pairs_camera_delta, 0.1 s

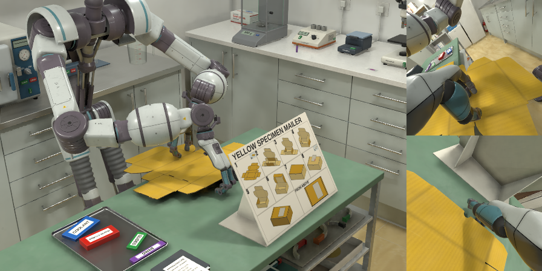R 26 171 2004, -28 84 46, 68 51 -52, 0, tips 83 117 98, 33 101 130, 6 106 138. L -87 57 2264, 2 90 43, 65 -34 68, 41, tips 21 -28 153, 29 -89 155, 6 -89 154. Base. Camera 1905, -2 -91 -42

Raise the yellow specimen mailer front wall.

R: position x=-6 y=-2 z=+7 rotation rx=+0.0 ry=+0.0 rz=-0.1 thumb thumb_x=+1 thumb_y=+0 thumb_z=+0 index index_x=+0 index_y=+0 index_z=+0 middle middle_x=+0 middle_y=+0 middle_z=+0 | L: position x=+0 y=+0 z=+0 rotation rx=+0.1 ry=+0.0 rz=+0.0 thumb thumb_x=+0 thumb_y=+0 thumb_z=+0 index index_x=+0 index_y=+0 index_z=+0 middle middle_x=+0 middle_y=+1 middle_z=+0 | base forward=+0 left=+0 turn_left=+0.0
